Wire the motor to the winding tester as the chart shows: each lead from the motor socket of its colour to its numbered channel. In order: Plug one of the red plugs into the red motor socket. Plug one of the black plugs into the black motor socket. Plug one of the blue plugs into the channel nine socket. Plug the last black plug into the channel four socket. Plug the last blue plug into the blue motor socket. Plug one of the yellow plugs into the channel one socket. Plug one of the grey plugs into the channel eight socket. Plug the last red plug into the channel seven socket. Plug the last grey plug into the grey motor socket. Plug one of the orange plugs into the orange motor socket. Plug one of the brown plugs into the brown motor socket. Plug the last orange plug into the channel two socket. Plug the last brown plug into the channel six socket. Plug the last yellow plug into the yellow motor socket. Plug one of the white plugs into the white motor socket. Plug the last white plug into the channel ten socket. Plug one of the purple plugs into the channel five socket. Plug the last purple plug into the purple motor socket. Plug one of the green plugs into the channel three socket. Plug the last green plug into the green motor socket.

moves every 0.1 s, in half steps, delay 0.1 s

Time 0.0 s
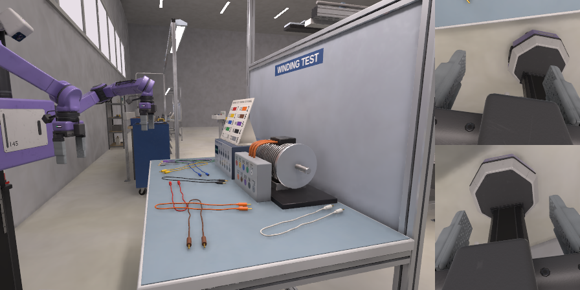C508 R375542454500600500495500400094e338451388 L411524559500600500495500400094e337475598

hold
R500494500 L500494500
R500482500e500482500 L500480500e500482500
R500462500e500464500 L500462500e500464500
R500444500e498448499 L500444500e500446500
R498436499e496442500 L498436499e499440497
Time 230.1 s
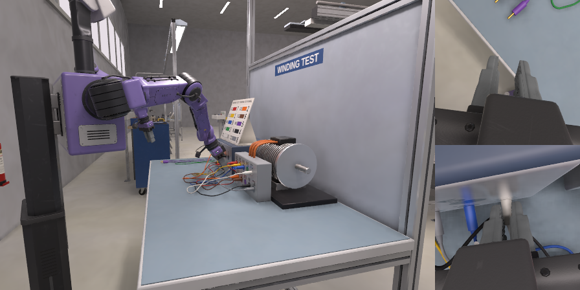C508 R511576555548587513525500403022e472480480 L395549630520594528581500442022e329446577

R500500500
R497498501e505502496
R475482494
R452460487
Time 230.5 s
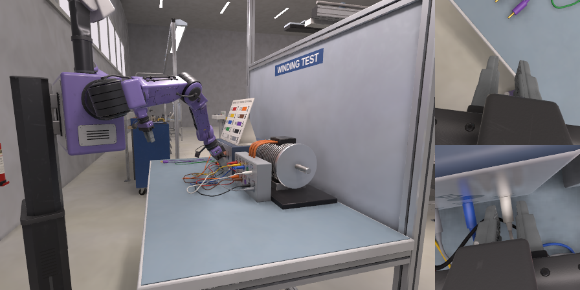C508 R510576554547587512525500403022e472480480 L395549630520594528581500442022e329446577

R430438481
R421426476498500503500
R436418466495500516500e508424456
R463416450492498528500
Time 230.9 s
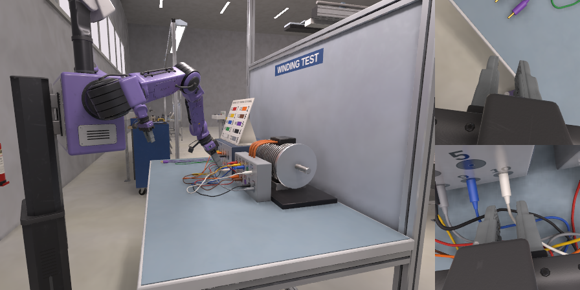C508 R501567552547587513525500403022e470469478 L395549630520594528581500442022e329446577

R496430418492498528500
R518452389494498522500e549446392
R528472368496498511500e543450386
R533484359e536456382
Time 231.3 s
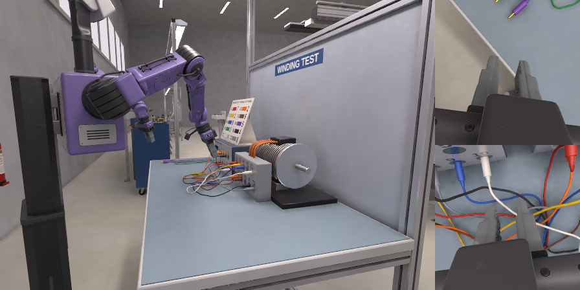C508 R497556541535593510526500404022e476458465 L395549630520594528581500442022e329446577

R534490357499498502500e528460379
R535494356499498502500e523468376
R535494356499498502500e519476371
R535494356499498502500e513486366
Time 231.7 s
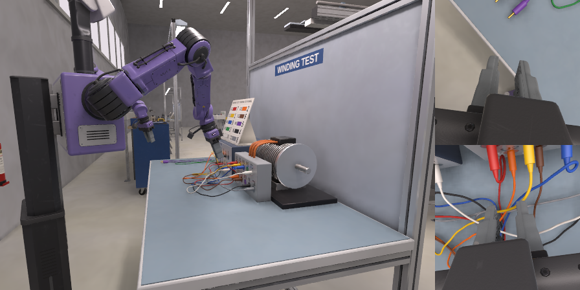C508 R503553517533594510528501404022e482451445 L395549630520594528581500442022e329446577

R535494356e505494360
R535494356498498499500e496504355
R535494356498498499500e489514351
R535494356e478524347
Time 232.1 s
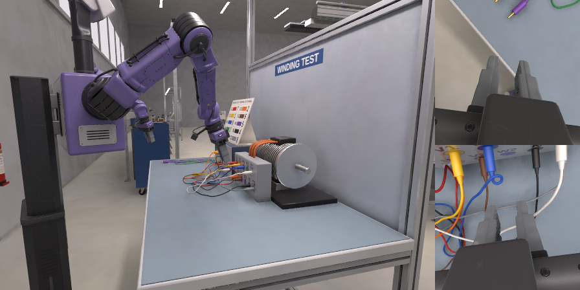C508 R510552494533594511529501404022e483450421 L395549630520594528581500442022e329446577

R537494357497498501500e467536345
R534494362497498501500
R526496387499498502500
R517500414499498502500e458502435
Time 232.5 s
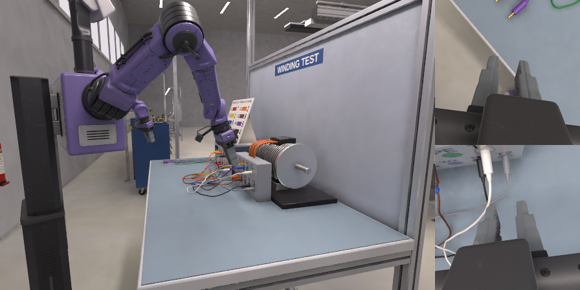C508 R516550470533594511530501405022e479455395 L395549630520594528581500442022e329446577

R511504434498498503500e454430514
R513500440497498501500e446376577
R519496434e442370600
R525490412e436388602
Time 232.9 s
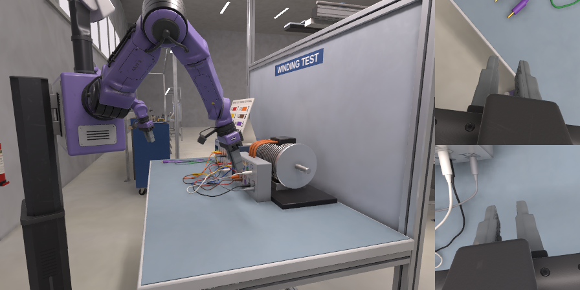C508 R519551457531594512532501405022e471448392 L395548630520594528581500442022e329446577

R536490386e446422582
R556488375501498498500e464456548
R573490390e493488519
R582492449499496497500e522508518
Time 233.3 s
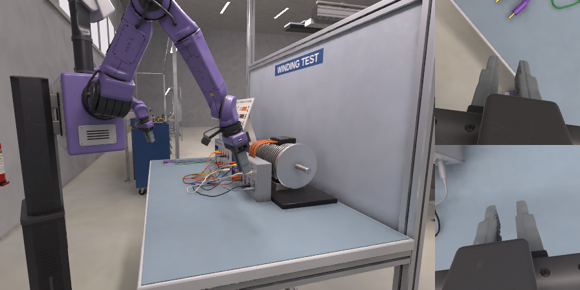C508 R524550441532594511532501405022e462433405 L395549630520594528581500442022e329446577

R578498510e541518532
R559500549e540516543
R536500557e529510541
R514500539500498500500e515504525
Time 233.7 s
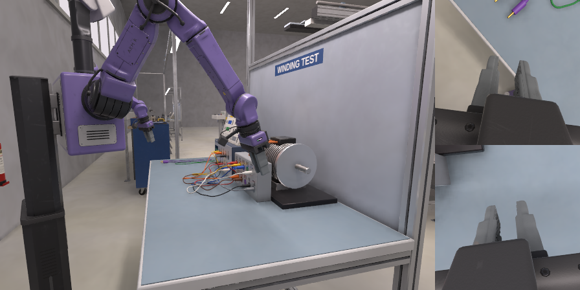C508 R537549437532594512534500406022e466435409 L395548630520594528581500442022e329446577

hold
hold
R500500500
hold
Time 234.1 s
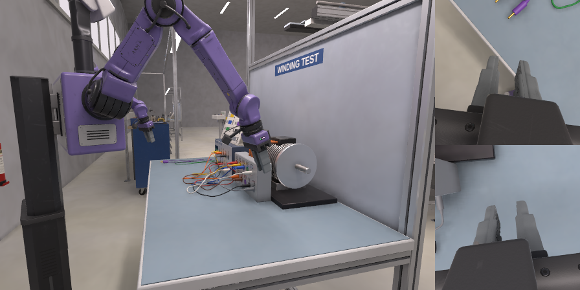C508 R538549442532594512534500406022e468436412 L395549630520594528581500442022e329446577

hold
hold
B502500499
B511500493
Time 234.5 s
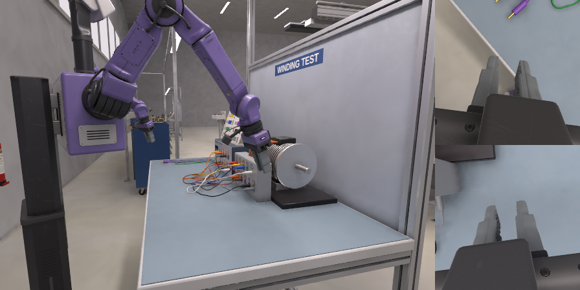C508 R538549442532594512534500406022e468436412 L395549630520594528581500442022e329446577

B525500483
B540499472
R510506503 L513506505 B550498465
B552498465
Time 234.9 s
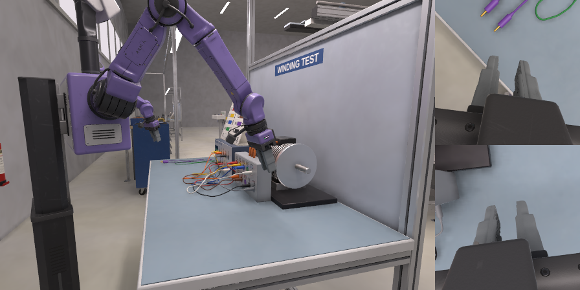C508 R544548440533594511530500405022e474436414 L408548634522594527579500439022e341446584

B546499471
B533499479
L489494496 B515500489
R491494499 L488494497
